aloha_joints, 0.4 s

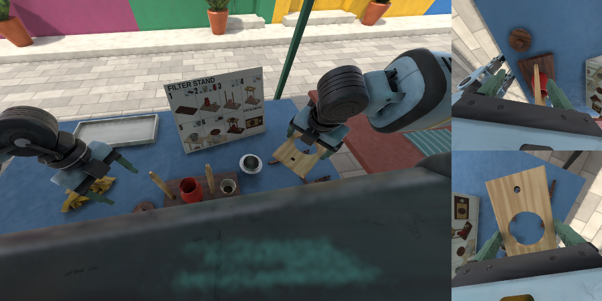R joints 117 63 -103 136 80 -94 -52, 355 -299 228, 14 -21 -97, -82 -57 0, 103. L joints 110 68 -100 130 -79 76 119, 326 248 201, -13 -24 -96, 87 -50 1, 85. Torso joints 486. Base. Camera 125 -12 597, 56 -9 -83, -16 -99 0
[1.913, 1.194, -1.754, 2.266, -1.383, 1.325, 2.076, 0.77, 2.035, 1.107, -1.791, 2.376, 1.402, -1.639, -0.912, 0.94, 0.486, 0.000, 0.000, 0.000]

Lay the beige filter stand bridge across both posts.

[1.910, 1.194, -1.756, 2.265, -1.384, 1.324, 2.075, 0.77, 2.126, 1.035, -1.742, 2.310, 1.598, -1.747, -0.608, 0.80, 0.487, 0.000, 0.000, 0.000]
